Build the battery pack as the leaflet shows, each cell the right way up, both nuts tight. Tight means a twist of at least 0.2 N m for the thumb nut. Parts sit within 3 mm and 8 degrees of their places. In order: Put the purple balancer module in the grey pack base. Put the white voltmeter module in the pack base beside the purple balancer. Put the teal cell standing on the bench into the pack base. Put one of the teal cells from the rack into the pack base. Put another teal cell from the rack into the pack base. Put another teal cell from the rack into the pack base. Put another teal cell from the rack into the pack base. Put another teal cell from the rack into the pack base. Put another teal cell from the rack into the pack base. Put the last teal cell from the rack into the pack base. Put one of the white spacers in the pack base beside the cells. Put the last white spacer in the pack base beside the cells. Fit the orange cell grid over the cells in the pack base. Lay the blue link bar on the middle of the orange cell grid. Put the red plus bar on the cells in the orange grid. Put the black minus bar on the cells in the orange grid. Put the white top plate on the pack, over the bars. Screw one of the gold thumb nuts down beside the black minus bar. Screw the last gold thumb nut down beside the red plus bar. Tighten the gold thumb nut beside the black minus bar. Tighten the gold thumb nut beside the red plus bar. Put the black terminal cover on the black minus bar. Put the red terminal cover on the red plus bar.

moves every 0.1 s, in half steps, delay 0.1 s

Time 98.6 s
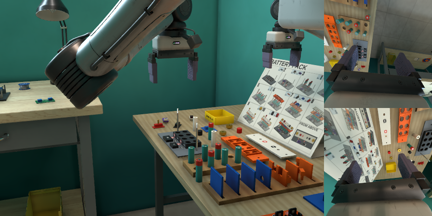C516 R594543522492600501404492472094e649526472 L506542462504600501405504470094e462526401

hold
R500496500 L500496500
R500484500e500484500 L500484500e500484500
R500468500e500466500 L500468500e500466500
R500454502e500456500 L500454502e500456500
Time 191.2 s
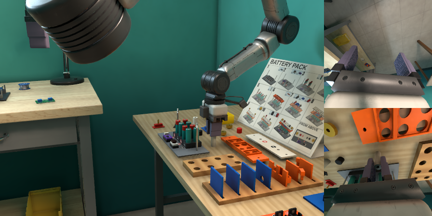C516 R547600519499600492528493404017e603513555 L443516428501600504478504402094e474500360

R500444500
R496420499
R489398492
R481390482
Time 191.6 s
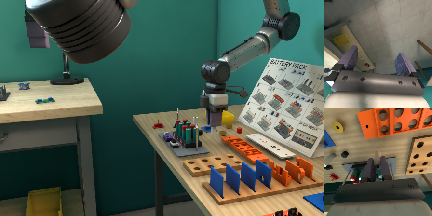C516 R546589519499600492528493404017e605509559 L443516428501600504478504402094e474500360

R468404467
R452426454
R443450446
R445470448
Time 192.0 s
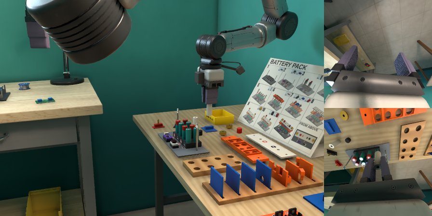C516 R540569512499600492528493404017e603511559 L443516428501600504478504402094e474500360

R461498462
R476522477
R490528490
R496522497
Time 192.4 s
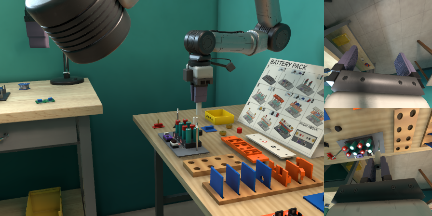C516 R531568504499600492528493404016e595519552 L443516428501600504478504402094e474500360

R500514500
R500508500
R498504500
hold
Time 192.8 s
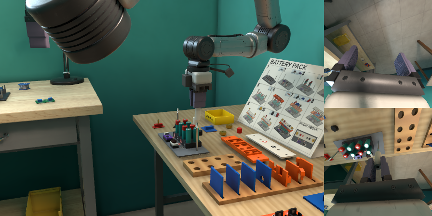C516 R531571504499600492528493404016e594520551 L443516428501600504478504402094e474500360

R500500500
hold
hold
R500504500
R498510500
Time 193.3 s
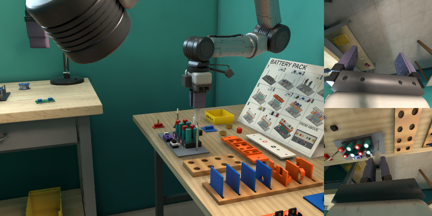C516 R531571504499600492528493404016e594520551 L443516428501600504478504402094e474500360

R498512500
R500510500
R500510500
R500512500
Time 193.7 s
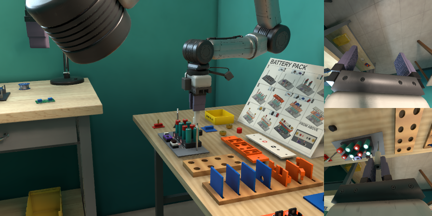C516 R531574504499600492528493404016e594520550 L443516428501600504478504402094e474500360

R500510500
R500504500
hold
hold
R500508500
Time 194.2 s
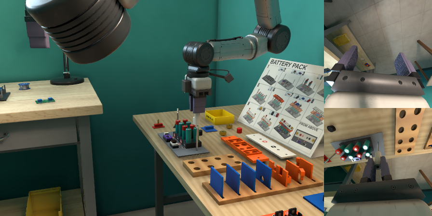C516 R531575504499600492528493404016e594520550 L443516428501600504478504402094e474500360

R500520500
R500538500
R500552498
R498562498
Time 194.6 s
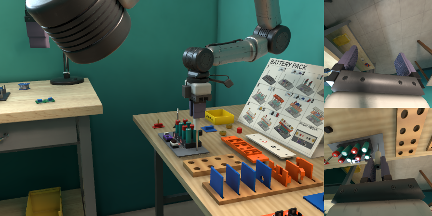C516 R531581503499600492528493404016e594521549 L443516428501600504478504402094e474500360

R496562497
R496552499
R498540500
R498530500
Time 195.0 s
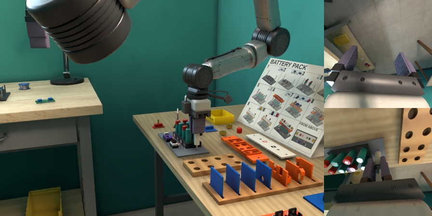C516 R530593503499600492528493404016e593523546 L443516428501600504478504402094e474500360

R500522500
R500514500
R500508500
R500504500
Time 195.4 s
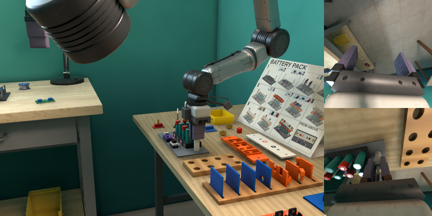C516 R530597503499600492528493404016e592523545 L443516428501600504478504402094e474500360

hold
hold
R500500500500500500514
R500500500500500500507
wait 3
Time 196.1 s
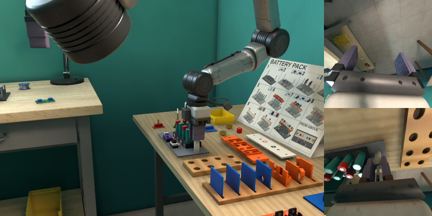C516 R530598503499600492528493404023e592523545 L443516428501600504478504402094e474500360

hold
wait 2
R500490500
R502474500
R502450500
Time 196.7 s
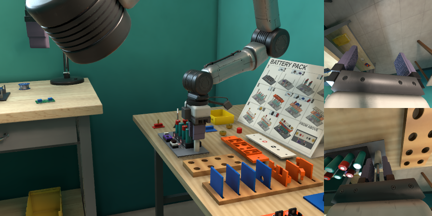C516 R530596503499600492528493404023e592523545 L443516428501600504478504402094e474500360

R502426502
R498408512
R497400524500500500510
R503412545
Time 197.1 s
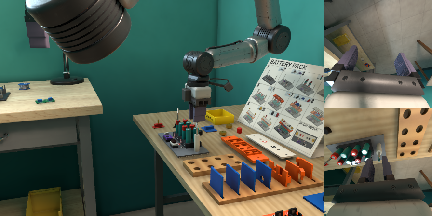C516 R530580505498600492528493404023e594521549 L443516428501600504478504402094e474500360

R506434571
R508466595
R507496611
R508520616
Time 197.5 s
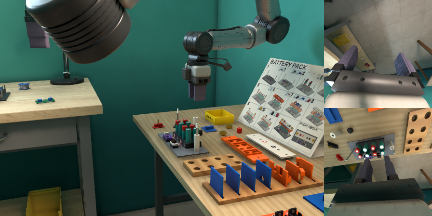C516 R532568521499600492528493404033e597512562 L443516428501600504478504403094e474500360

R508532614
R509540610
R509546608
R507556597
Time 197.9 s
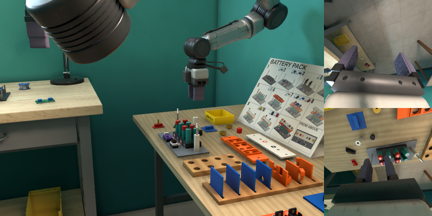C516 R534575545499600492528492404033e599499575 L443516428501600504478504402094e474500360

R503562580
R501558549
R499550524
R500536508
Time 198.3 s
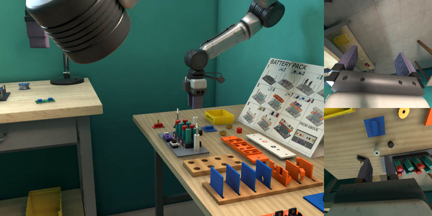C516 R534587559499600492528492404033e597497577 L443516428501600504478504402094e474500360

R500524502
R502514500
R502508498
R500504498
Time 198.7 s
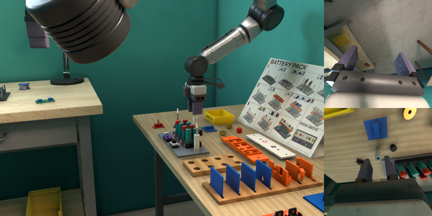C516 R534593560499600492528493404033e596500575 L443516428501600504478504402094e474500360

hold
hold
hold
R500512500
R500526498
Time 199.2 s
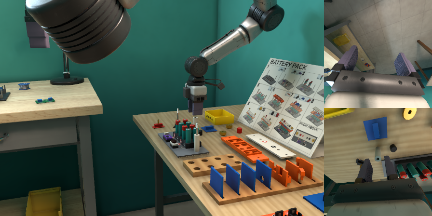C516 R534593560499600492528493404033e596501575 L443516428501600504478504402094e474500360

R499532496
R500528498500500500476
R500520500
R500510502
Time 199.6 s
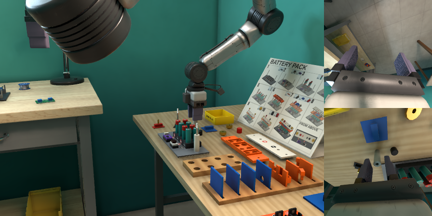C516 R534599559499600492528492404033e595504572 L443516428501600504478504402094e474500360

R500504502
hold
hold
R500488498
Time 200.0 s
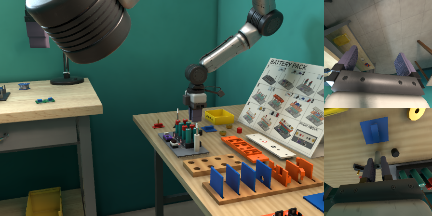C516 R534600560499600492528493404018e594505572 L443516428501600504478504402094e474500360

R500472498
R500446500
R496422499
R489398492
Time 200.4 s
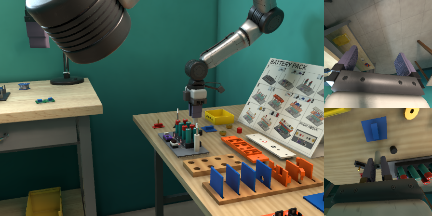C516 R534594559498600492528493404017e596501574 L443516428501600504478504402094e474500360

R479390482
R459402471
R442424462
R433448456
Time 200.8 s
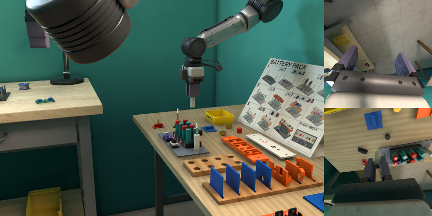C516 R530573556498600492528493404017e596493582 L443516428501600504478504403094e474500360

R437470459
R453500468
R471522482
R489528494
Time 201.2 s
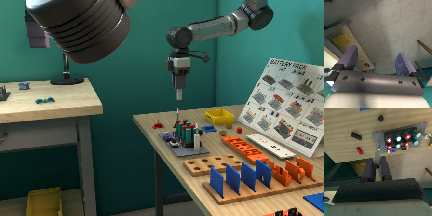C516 R517566548499600492528493404017e587501579 L443516428501600504478504402094e474500360

R498522500
R502514500
R502510500
hold
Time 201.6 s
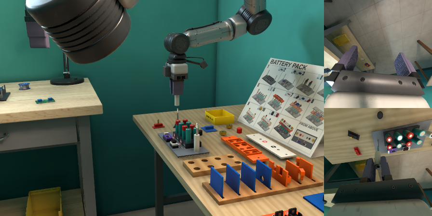C516 R516571547499600492528493404017e586504576 L443516428501600504478504402094e474500360

hold
hold
R502502500
R502506498
R502510498
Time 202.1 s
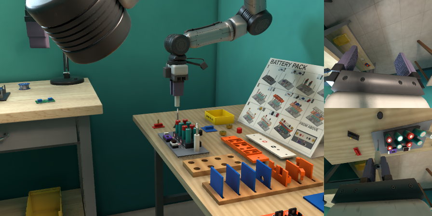C516 R516571547499600492528493404017e586504576 L443516428501600504478504402094e474500360

R500512500
R500512500
R500512500
R500512500
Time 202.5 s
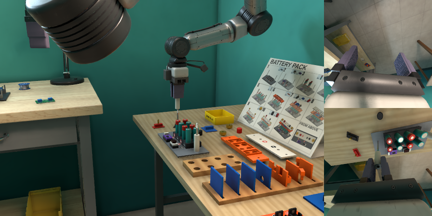C516 R516574547499600492528493404017e586505575 L443516428501600504478504402094e474500360

hold
hold
R500502500
R500510500
